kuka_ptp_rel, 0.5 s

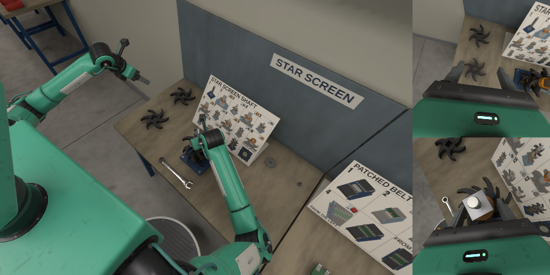R joints 32 17 -52 105 -141 75 -4, 545 47 174, 28 50 -82, 88 -47 1, 72. L joints 22 57 -12 119 -128 84 26, 584 402 336, 56 -5 -82, -9 -100 0, 80. Torso joints 778. Base. Camera 147 -255 956, 46 30 -83, 57 -82 2

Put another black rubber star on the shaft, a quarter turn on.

R: PTP_REL {A1 0.45, A2 1.38, A3 0.84, A4 2.89, A5 1.24, A6 2.08, A7 0.90}
R: GRIP(79.8)
L: PTP_REL {A1 0.02, A2 -1.58, A3 -1.67, A4 -1.85, A5 -2.83, A6 -1.58, A7 0.15}
L: GRIP(39.9)
